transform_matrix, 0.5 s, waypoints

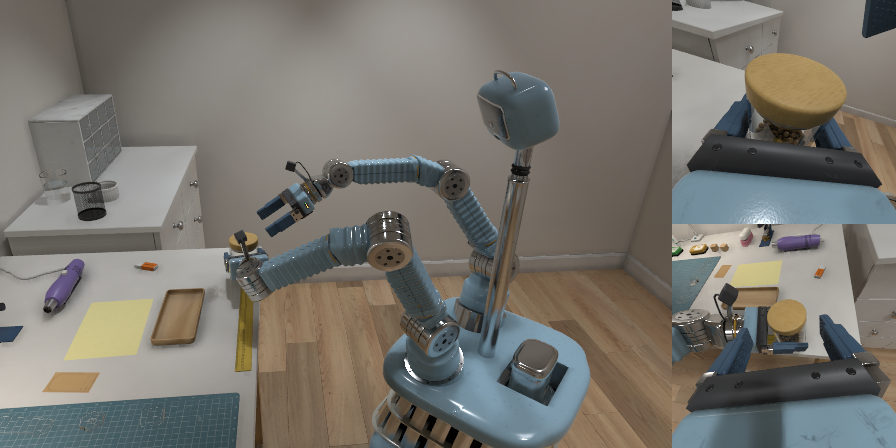R 479 355 161, 45 74 -50, 85 -52 0, 94. L 533 396 56, 81 -53 -24, -55 -84 0, 78. Camera -384 1166 738, 55 -71 -44, -78 -62 2
right matrix: 0.261 0.853 0.453 0.479 0.430 -0.523 0.736 0.355 0.864 0.003 -0.503 0.161; gripper: 0.094
left matrix: 0.203 -0.550 0.810 0.533 -0.131 -0.835 -0.534 0.396 0.970 0.002 -0.242 0.056; gripper: 0.078

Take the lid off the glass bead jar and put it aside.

right matrix: 0.261 0.853 0.453 0.512 0.430 -0.522 0.736 0.407 0.864 0.003 -0.503 0.126
left matrix: 0.203 -0.550 0.810 0.533 -0.132 -0.835 -0.534 0.396 0.970 0.002 -0.242 0.057; gripper: 0.068
